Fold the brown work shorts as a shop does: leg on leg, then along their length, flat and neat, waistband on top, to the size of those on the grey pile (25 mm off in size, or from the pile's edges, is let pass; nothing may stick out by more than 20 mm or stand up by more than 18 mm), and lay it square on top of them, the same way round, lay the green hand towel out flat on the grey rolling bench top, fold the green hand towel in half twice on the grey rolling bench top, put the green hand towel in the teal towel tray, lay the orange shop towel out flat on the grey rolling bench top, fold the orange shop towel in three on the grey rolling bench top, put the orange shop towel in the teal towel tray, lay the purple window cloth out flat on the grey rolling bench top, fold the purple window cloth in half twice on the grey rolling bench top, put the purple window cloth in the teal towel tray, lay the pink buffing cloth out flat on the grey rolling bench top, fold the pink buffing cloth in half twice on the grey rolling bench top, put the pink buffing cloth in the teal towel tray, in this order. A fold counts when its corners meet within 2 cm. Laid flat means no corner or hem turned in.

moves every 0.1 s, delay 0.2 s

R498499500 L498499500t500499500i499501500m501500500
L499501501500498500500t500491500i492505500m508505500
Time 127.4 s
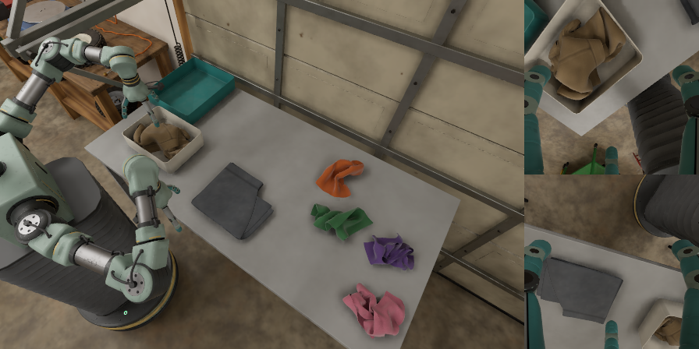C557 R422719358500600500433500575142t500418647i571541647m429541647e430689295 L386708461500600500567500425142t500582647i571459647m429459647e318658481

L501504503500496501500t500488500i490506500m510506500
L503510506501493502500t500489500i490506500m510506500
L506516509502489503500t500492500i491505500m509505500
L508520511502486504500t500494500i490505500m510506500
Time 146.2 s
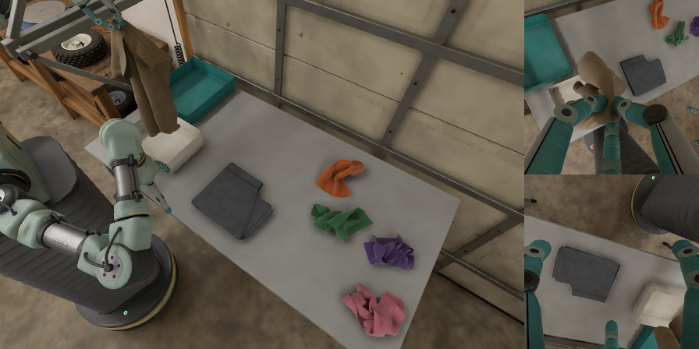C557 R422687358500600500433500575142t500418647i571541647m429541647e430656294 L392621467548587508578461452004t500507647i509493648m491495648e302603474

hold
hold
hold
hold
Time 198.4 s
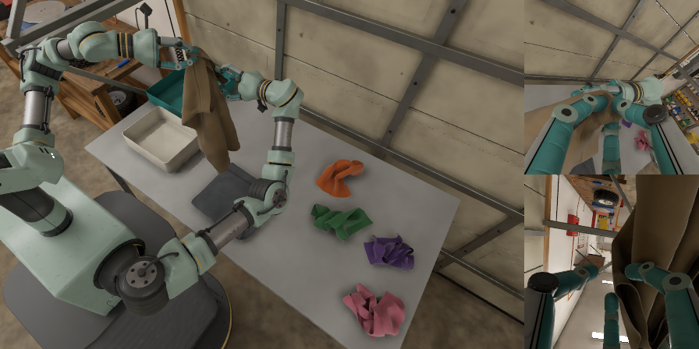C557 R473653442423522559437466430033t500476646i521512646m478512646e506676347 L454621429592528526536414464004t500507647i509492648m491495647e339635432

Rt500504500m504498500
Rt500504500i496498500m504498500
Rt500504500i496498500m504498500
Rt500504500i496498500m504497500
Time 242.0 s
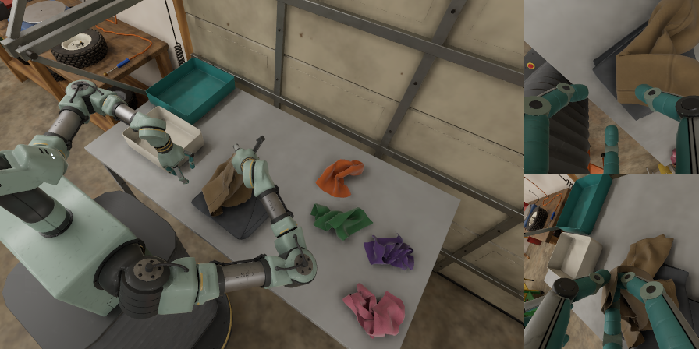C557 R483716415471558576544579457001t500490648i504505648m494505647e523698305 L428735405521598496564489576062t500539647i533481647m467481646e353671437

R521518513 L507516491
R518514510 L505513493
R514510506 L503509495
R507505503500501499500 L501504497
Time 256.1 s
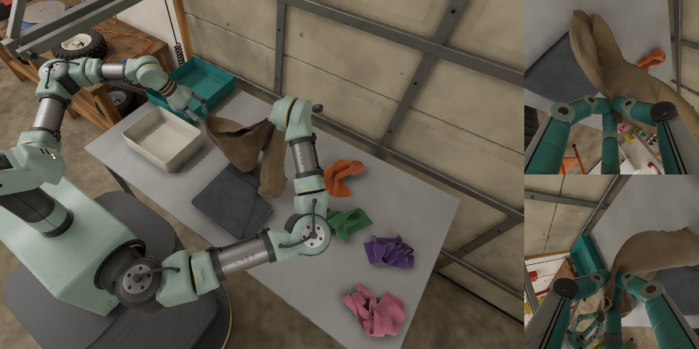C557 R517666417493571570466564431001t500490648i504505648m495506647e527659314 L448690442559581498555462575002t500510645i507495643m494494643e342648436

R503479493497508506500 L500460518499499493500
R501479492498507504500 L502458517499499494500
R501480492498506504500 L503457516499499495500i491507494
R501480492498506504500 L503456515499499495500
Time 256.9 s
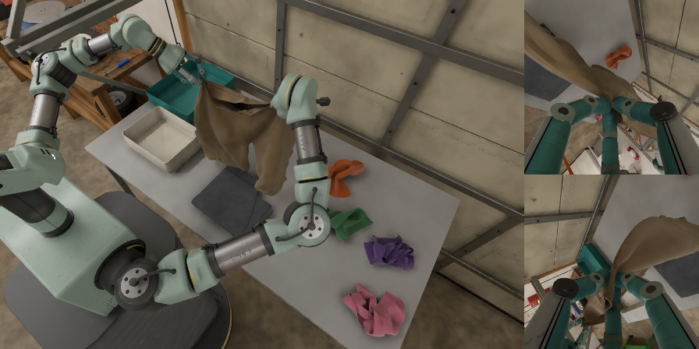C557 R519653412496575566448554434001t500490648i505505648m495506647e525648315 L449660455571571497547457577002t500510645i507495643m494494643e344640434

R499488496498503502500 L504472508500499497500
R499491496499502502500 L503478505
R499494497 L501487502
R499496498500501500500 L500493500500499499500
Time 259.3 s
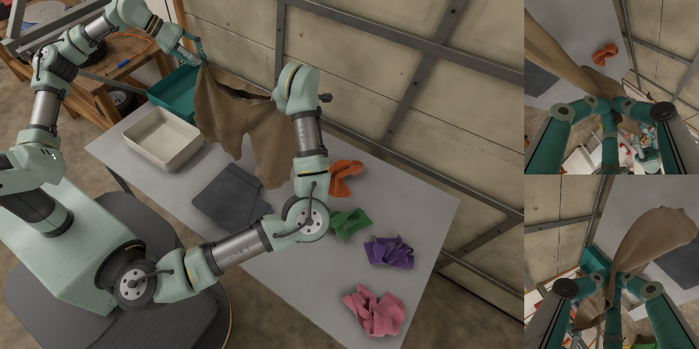C557 R519648411497577564442551436001t500490648i505505648m495506647e524643315 L452648459574568497544456578002t500510645i507495643m494494643e348636433

hold
hold
hold
hold
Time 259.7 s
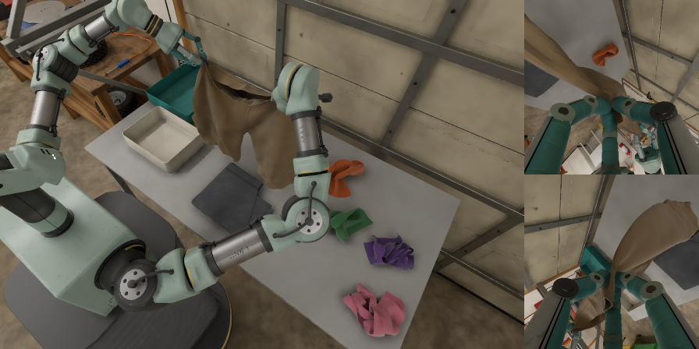C557 R519648411497577564442551436001t500490648i505505648m495506647e524643315 L452648459574568497544456578002t500510645i507495643m494494643e348636433

hold
hold
hold
hold
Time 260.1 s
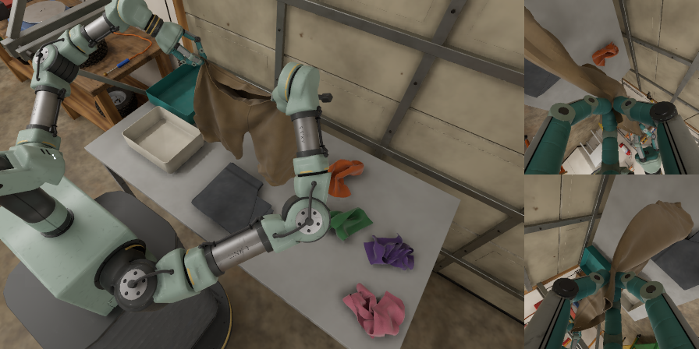C557 R519648411497577564442551436001t500490648i505505648m495506647e524643315 L452648459574568497544456578002t500510645i507495643m494494643e348636433

hold
hold
hold
hold
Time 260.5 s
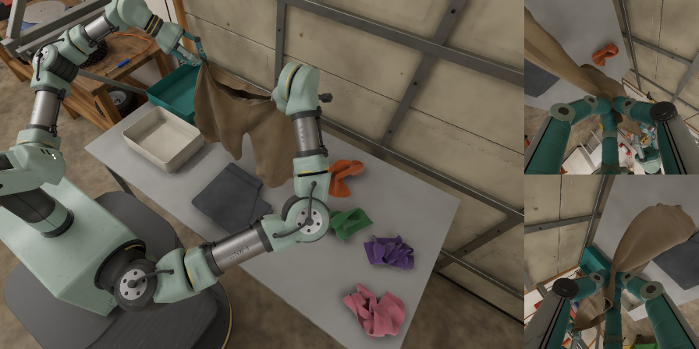C557 R519648411497577564442551436001t500490648i505505648m495506647e524643315 L452648459574568497544456578002t500510645i507495643m494494643e348636433

hold
hold
hold
hold
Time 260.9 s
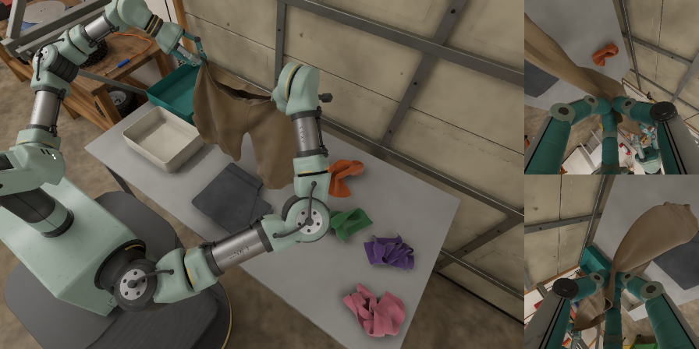C557 R519648411497577564442551436001t500490648i505505648m495506647e524643315 L452648459574568497544456578002t500510645i507495643m494494643e348636433

hold
hold
hold
hold
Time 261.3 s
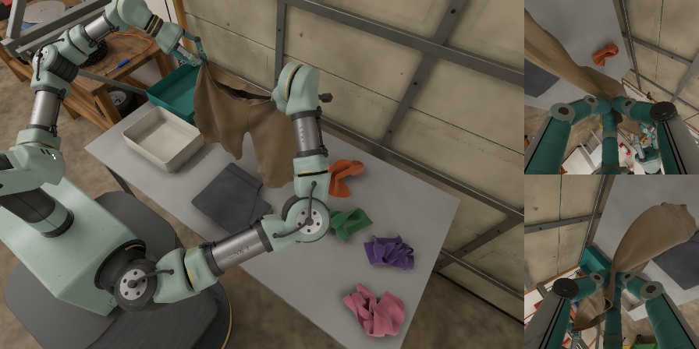C557 R519648411497577564442551436001t500490648i505505648m495506647e524643315 L452648459574568497544456578002t500510645i507495643m494494643e348636433

hold
hold
hold
hold
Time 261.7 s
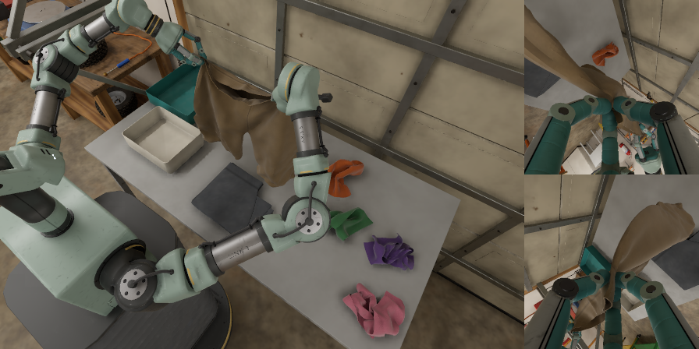C557 R519648411497577564442551436001t500490648i505505648m495506647e524643315 L452648459574568497544456578002t500510645i507495643m494494643e348636433

hold
hold
hold
hold
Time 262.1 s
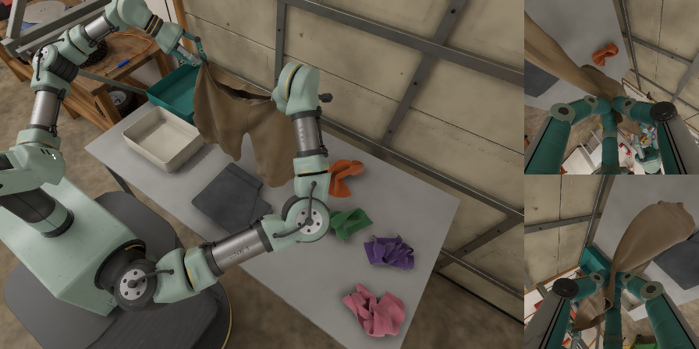C557 R519648411497577564442551436001t500490648i505505648m495506647e524643315 L452648459574568497544456578002t500510645i507495643m494494643e348636433

hold
hold
hold
hold
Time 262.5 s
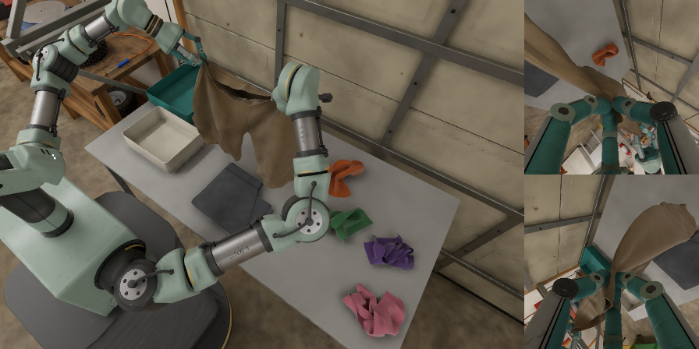C557 R519648411497577564442551436001t500490648i505505648m495506647e524643315 L452648459574568497544456578002t500510645i507495643m494494643e348636433

hold
hold
hold
hold
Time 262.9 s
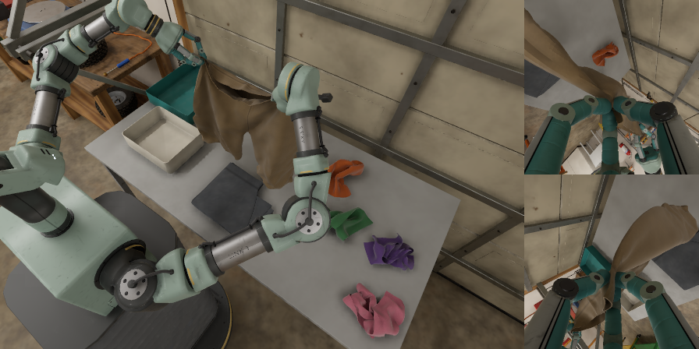C557 R519648411497577564442551436001t500490648i505505648m495506647e524643315 L452648459574568497544456578002t500510645i507495643m494494643e348636433

hold
hold
hold
hold
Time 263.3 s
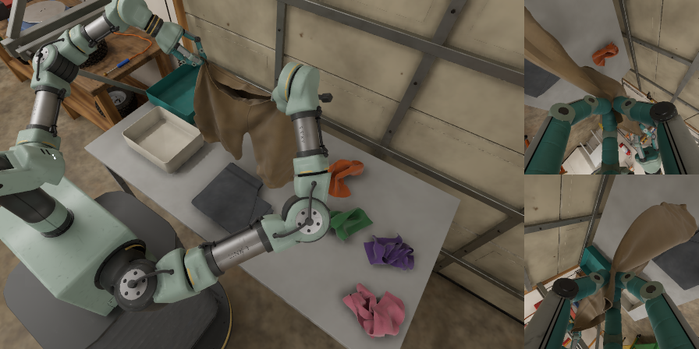C557 R519648411497577564442551436001t500490648i505505648m495506647e524643315 L452648459574568497544456578002t500510645i507495643m494494643e348636433

hold
hold
hold
hold
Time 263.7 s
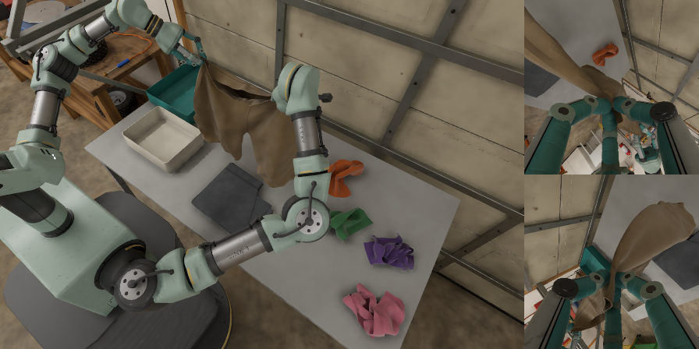C557 R519648411497577564442551436001t500490648i505505648m495506647e524643315 L452648459574568497544456578002t500510645i507495643m494494643e348636433

hold
hold
hold
hold
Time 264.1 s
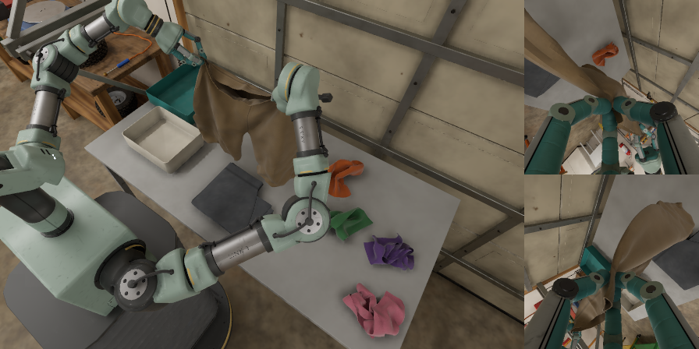C557 R519648411497577564442551436001t500490648i505505648m495506647e524643315 L452648459574568497544456578002t500510645i507495643m494494643e348636433

hold
hold
hold
hold
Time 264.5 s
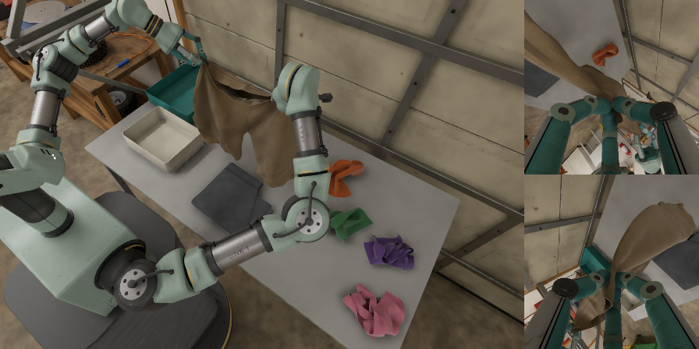C557 R519648411497577564442551436001t500490648i505505648m495506647e524643315 L452648459574568497544456578002t500510645i507495643m494494643e348636433

hold
hold
hold
hold
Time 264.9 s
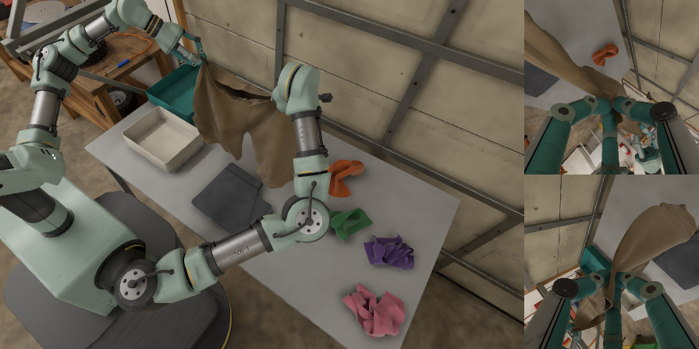C557 R519648411497577564442551436001t500490648i505505648m495506647e524643315 L452648459574568497544456578002t500510645i507495643m494494643e348636433

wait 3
R504498506501500499500 L504499505502500500500
R510498515502501498500 L510499514504500499500
R519499527504501496500 L519499526506499498500
R526500536505501494500 L525499536508498497500
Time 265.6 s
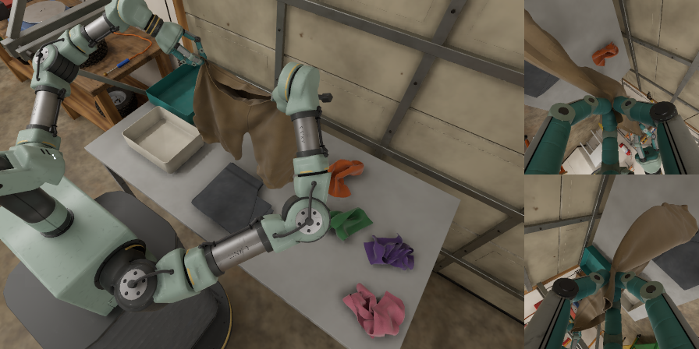C557 R520648412497576564443551436001t500490648i505505648m495506647e524643317 L452648461574568498544455578002t500510645i507495643m494494643e351635433

R531501543506502491500 L531500544511497496500
R534501546507502490500 L534501549513497496500
R533500544508503489500 L532501547514497496500
R530500540509503489500 L529501543515497495500
